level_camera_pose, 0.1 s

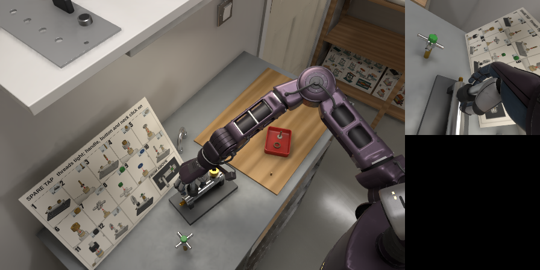R -40 870 467, 0 100 0, -96 0 -28, 42, tips 12 12 104, 20 67 105, 5 66 105, -8 34 55, -18 33 49. Base. Camera 965, -1 79 61, 100 1 0
R490717367500600500404500472042t500500500i500500500m500500500r500500500l500500500 B500500500

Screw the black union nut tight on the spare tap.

hold
